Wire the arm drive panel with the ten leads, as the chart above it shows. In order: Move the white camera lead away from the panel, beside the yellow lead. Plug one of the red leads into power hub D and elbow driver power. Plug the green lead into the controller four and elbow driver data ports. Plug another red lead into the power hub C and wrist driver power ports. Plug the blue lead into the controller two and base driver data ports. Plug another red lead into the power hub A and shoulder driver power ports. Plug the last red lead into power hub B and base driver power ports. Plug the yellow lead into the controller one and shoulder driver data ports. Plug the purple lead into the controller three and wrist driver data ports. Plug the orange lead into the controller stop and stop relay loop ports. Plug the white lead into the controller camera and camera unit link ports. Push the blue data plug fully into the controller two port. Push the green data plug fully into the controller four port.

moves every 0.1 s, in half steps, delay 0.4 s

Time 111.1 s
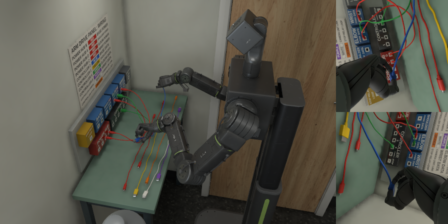C537 R488741634463560571411500454006t514526590i516551591m505538553r492536547l482535542e592732594 L465749527434559452559501420006t513475591i516450592m506462553r491464547l482465543e526731458

R446506361503470503500 L426446475493532518500e462472448
R446504361503470503500 L421456483494534514500
R445504363503470503500 L425466496496536507500
R445510383501464501500 L438478511499538496500
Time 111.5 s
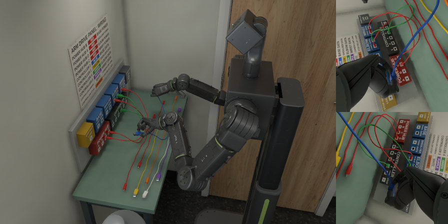C537 R480741612452558565420500441006t514526591i515551592m505538553r492536547l482535542e589735588 L464739525422552464542500409006t513475591i516450592m506462553r491464547l482465543e527732451

R443518404499458499500 L449488523500538489500
R445526434497452497500 L458496531500536483500
R446532458496450496500e445462567 L460500537500536483500
R448536473496448493500e439454572 L462500538500538483500
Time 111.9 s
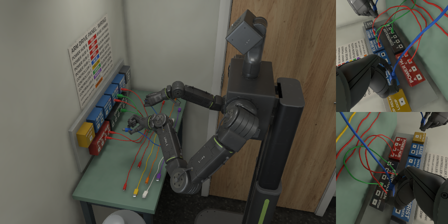C537 R470742590441556558430500429006t514526591i515551592m505538553r492536547l482535542e583737583 L452732524414545478525499403006t513475591i516450592m506462553r491464547l482465543e520727443

R448536482494448492500e432450568 L463500537500538483500
R446540489494450486500e418448554 L465500535500538480500
R441544494493454482500 L463500534500536480500
R436548504493462476500 L458500528500528477500
